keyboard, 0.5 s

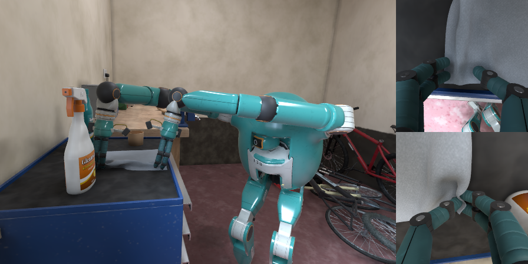R -312 268 705, -10 99 -14, 27 -11 -96, 0, tips 0 -8 146, 12 5 147, -12 5 147. L -122 270 750, -25 96 -15, -20 10 97, 33, tips 0 25 145, 12 -25 147, -12 -25 147. Camera 289, 1 20 98, 100 -5 0

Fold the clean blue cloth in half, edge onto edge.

L> x8 thumb 0 -5 1 index 0 5 1 middle 0 5 1
